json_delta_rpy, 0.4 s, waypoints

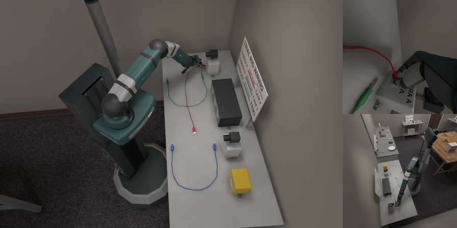R 136 736 917, 54 42 -73, -61 79 0, 5, tips 17 32 124, 16 58 126, 7 45 63. Base. Camera 615 -296 2024, -34 43 -84, 84 54 -6

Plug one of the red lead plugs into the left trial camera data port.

{"arm": {"position": {"x": 3.6, "y": 1.0, "z": 0.7}, "rotation": {"roll": 0.0, "pitch": -0.1, "yaw": -0.1}, "grip": 0.00, "thumb": {"thumb_x": 1.0, "thumb_y": 31.0, "thumb_z": -13.0}, "index": {"index_x": 5.5, "index_y": -31.0, "index_z": -16.0}, "middle": {"middle_x": -0.1, "middle_y": -0.4, "middle_z": 0.4}}}
